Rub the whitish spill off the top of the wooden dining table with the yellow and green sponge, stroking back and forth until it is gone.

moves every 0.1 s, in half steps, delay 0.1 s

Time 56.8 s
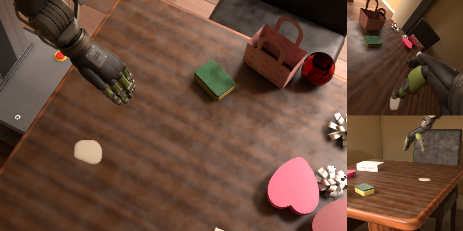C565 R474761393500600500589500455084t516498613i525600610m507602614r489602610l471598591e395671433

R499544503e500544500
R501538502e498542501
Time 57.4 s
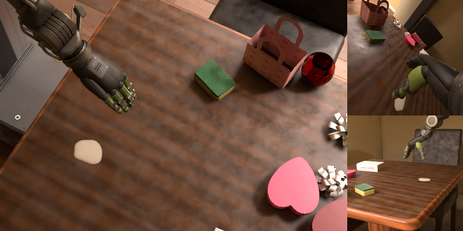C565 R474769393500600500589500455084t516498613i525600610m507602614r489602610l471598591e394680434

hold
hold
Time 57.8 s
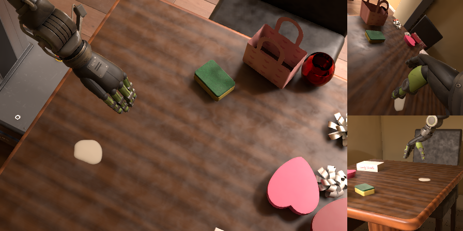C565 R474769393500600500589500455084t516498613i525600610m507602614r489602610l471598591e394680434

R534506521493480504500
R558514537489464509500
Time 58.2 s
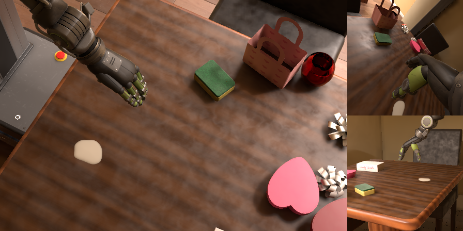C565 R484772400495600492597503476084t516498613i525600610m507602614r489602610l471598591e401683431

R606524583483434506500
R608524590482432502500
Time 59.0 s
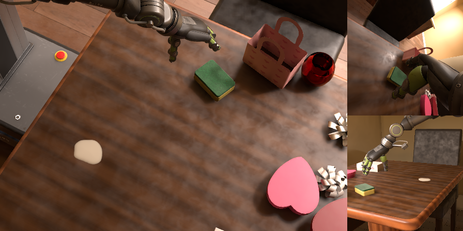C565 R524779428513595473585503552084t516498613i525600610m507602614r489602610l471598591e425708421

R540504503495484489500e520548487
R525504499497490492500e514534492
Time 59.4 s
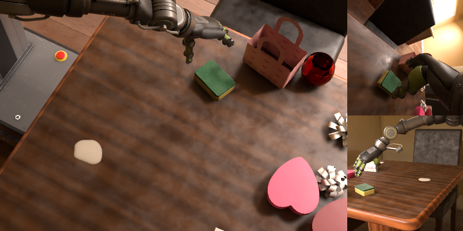C565 R530780429519594472581500558084t516498613i525600610m507602614r489602610l471598591e428716419

hold
hold
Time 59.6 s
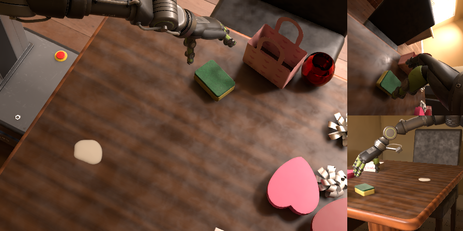C565 R530780429520594472581500558084t516498613i525600610m507602614r489602610l471598591e428716419

hold
hold
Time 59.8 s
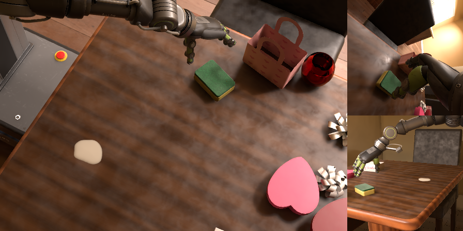C565 R530780429520594472581500558084t516498613i525600610m507602614r489602610l471598591e428716419

hold
hold
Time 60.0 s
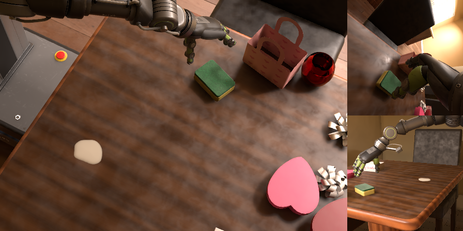C565 R530780428520594473581500558084t516498613i525600610m507602614r489602610l471598591e428716419

R497496502
hold
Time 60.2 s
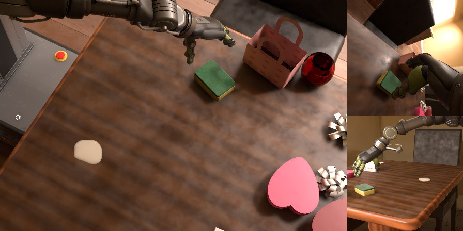C565 R530779429520594473581500558084t516498613i525600610m507602614r489602610l471598591e428716419

hold
hold
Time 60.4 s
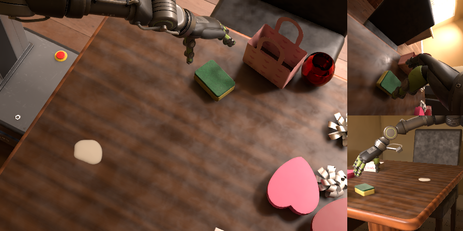C565 R530779429520594473581500558084t516498613i525600610m507602614r489602610l471598591e428715419

R506510494t500502500r500498501l500498501
R513524487t500505501i500498501m500499500
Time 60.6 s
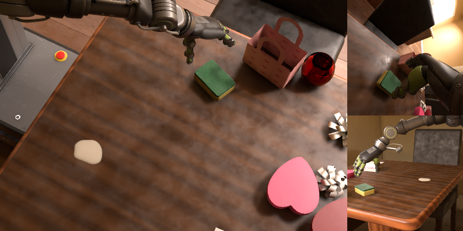C565 R531780428520594472581500558084t516498613i525600610m507602614r489602610l471597591e428716419

R520542478t500502500m500498500l500499500
R524552471t500504500m500499500
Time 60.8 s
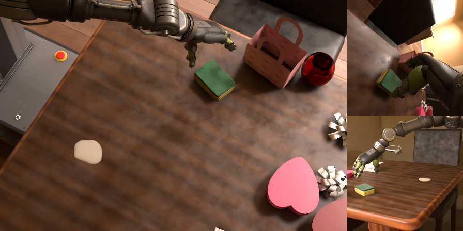C565 R533784426520594473581500558083t516501614i525599610m507601614r489600611l471596592e430721419

R519556474t500509501i500496501m500497501
R514554482t500501500i500499500m500499500
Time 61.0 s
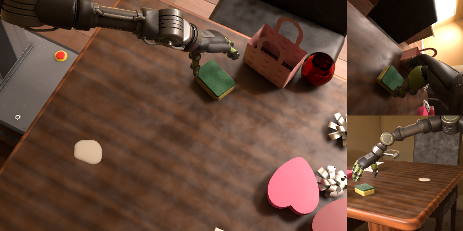C565 R535790423519594473581500558079t516504614i525598611m507601614r489600611l471596591e432728420

R506546491499498498500t500497500m500499500l500501500
R502540499t500495499
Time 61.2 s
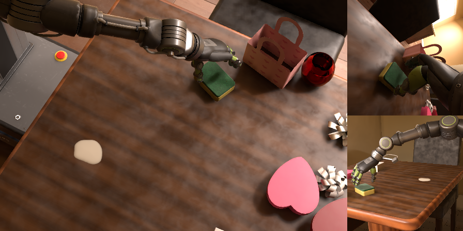C565 R536795421520594473581500559078t516504614i525597611m506599615r489600611l471596591e433732421

R500534500i500501500l500500501
R498530501l501499501
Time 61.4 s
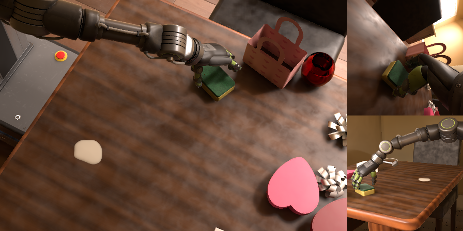C565 R536799421520594473581500559081t516502614i525598610m506599615r489600611l471597591e434735422

R498518501
hold
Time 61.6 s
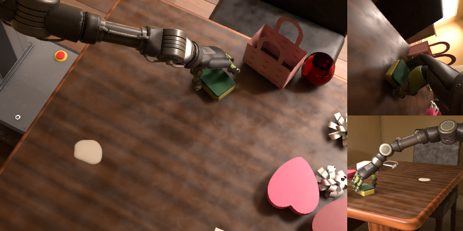C565 R536801421520594473581500559082t516501613i525598610m506599615r489600611l471596592e434736422

R499498503
R499498503t500503500i500498501m500498500r500498501
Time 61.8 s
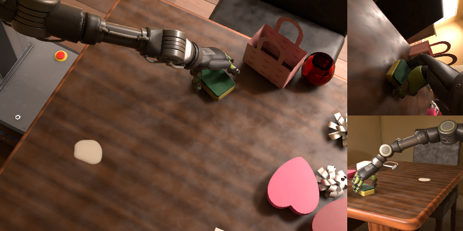C565 R536801421520594473581500559081t516501613i525598611m506599615r489600611l471596592e434736422

Rt500509500i500493502m500492500r500492501l500496502
Rt500512500i500490503m500489500r500488500l501493503
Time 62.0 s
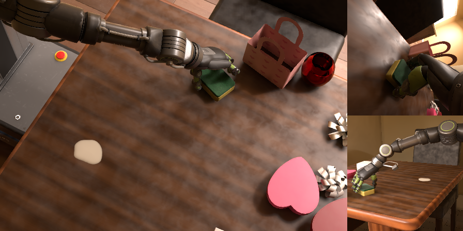C565 R536801421520594472581500559076t516504613i525596611m506597615r489597612l471595592e434736422

Rt500512500i500490502m500489500r500489500
Rt500510500i500490502m500489500r500491499l500494503
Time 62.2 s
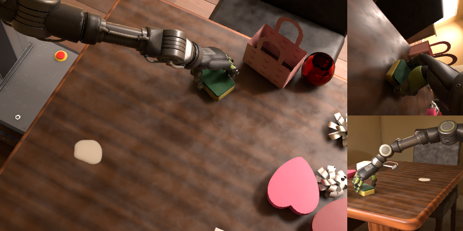C565 R536801421520594473581500559062t516511613i525589613m506589615r489588611l472590594e434736422

Rt500504500i500499500m500501500r500497500l500496502
Rt501510499i500497500m500499499r500497500l500495502
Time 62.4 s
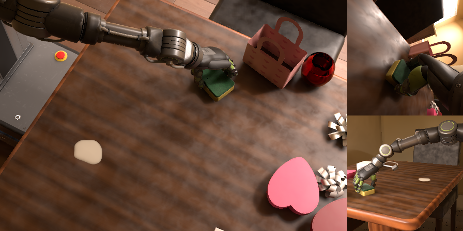C565 R536801421520594473581500559057t516513614i525586613m506586615r489585611l471588596e434736422

Rt501516498i500494501m500497500r500497500l500495502
Rt501516498r500496500
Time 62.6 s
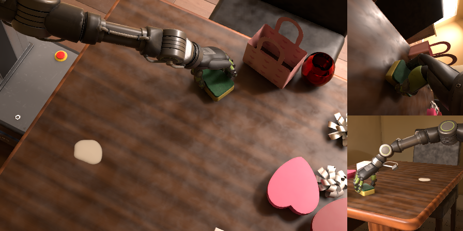C565 R536801421520594473581500559053t516516613i525584613m506587614r489585611l472585597e434736422

Rt501515498i500494501m500494500r500495500l500496501
Rt501514498i500493501m500494500r500495500l501496501
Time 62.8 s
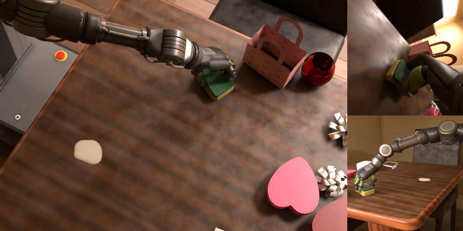C565 R536801421520594473581500559047t516521613i525583614m506585615r489583611l471583597e434736422

Rr500495500l501496501
Rt501510498m500495499r500495500l500496501
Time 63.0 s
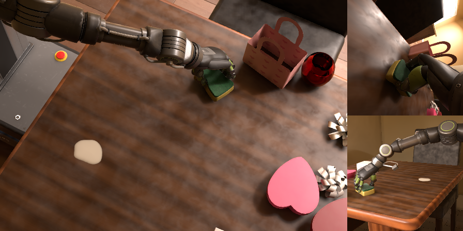C565 R536801421520594473581500559043t516523613i525581614m506582615r489581611l472580598e434736422

Rt500506499r500495500
R498496501t500503500i500498500m500498500
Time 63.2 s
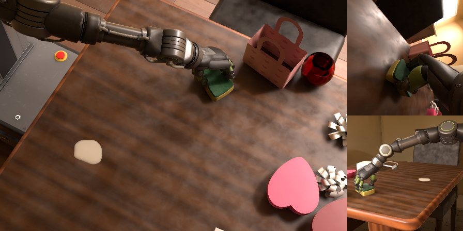C565 R536801421520594473581500559042t516523613i525580614m506581614r489579611l472578598e434736422

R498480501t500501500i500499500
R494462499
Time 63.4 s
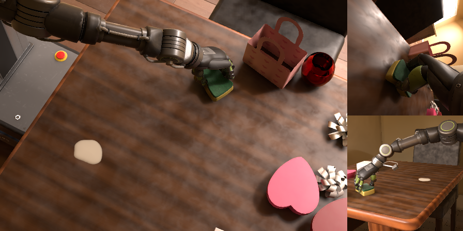C565 R536800421520594473581500559045t516520613i525581614m506581614r489578611l472577599e434736422

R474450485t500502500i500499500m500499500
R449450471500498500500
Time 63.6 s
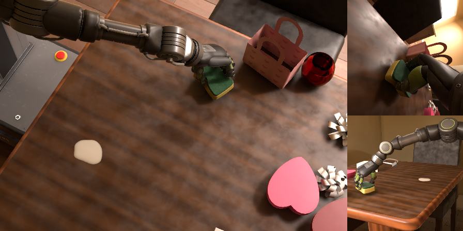C565 R534796420520594472581500559047t516518614i525582614m506581614r489578611l472577599e432731419

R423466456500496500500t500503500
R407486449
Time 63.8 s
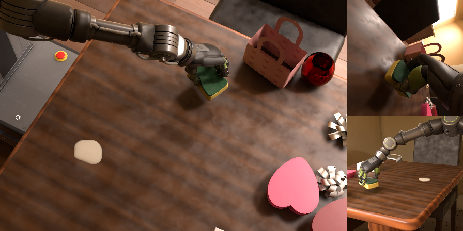C565 R527792416521594472580500560049t516517614i525582614m506581614r489578611l472577599e426723412

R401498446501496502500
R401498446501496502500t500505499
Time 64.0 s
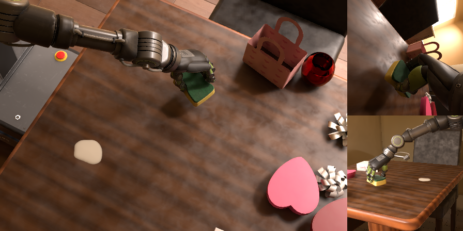C565 R517791410521594473579500561049t516516614i525582614m506581614r489578611l472577599e418719405

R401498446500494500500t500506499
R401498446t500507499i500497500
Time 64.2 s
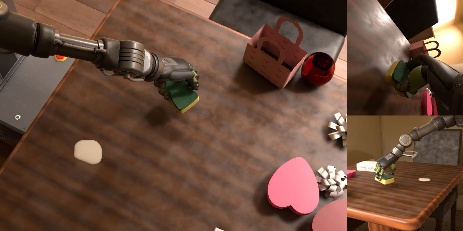C565 R508791405522594473578499562050t516516614i525582614m506581614r489578611l472577599e409717399

R402500445499496503500t500509499m500498500e405506453
R402500445499496503500t500510499i500496501e404514459
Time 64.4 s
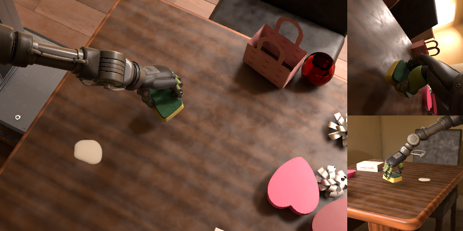C565 R498791399522594473578499563049t516517614i525582614m506581614r489578611l472577599e399716394

R402500445499494503500t501511499
R402500445501494502500
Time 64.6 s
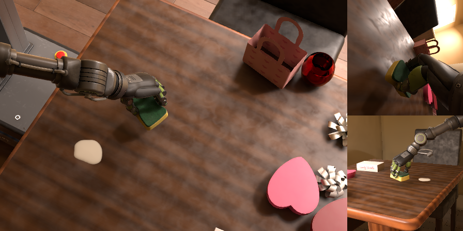C565 R488791393523594474576500564047t516519614i525581614m506581615r489578611l472577599e389718391

R407506449t500507499r500497500l501499500
R418514455500496500500
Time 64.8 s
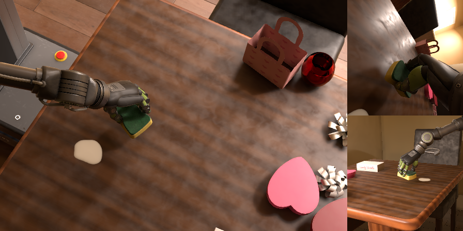C565 R478792388523594475575499566045t516519614i525580614m506581615r489578611l472577599e379721389

R447526472t500505499r500497500l500499500
R475534487t500505499i500499500
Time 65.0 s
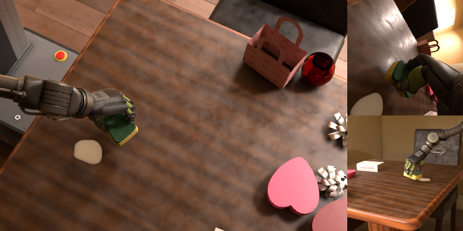C565 R472794384524594475574499567046t516518614i525579614m506581615r489577612l472576599e373725388

R495526496499500503500t500505500
Rt500505500
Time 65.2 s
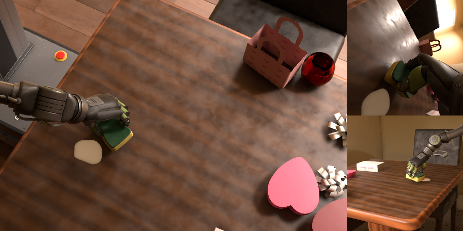C565 R471798384523594475574500567047t516518614i525579614m506581615r489577612l472576599e373726388

hold
hold
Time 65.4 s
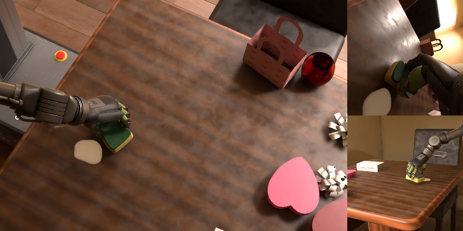C565 R471798384523594475574500567048t516516614i525579614m506581615r489576612l472576599e374726388

R499512503t500506499
R499524503
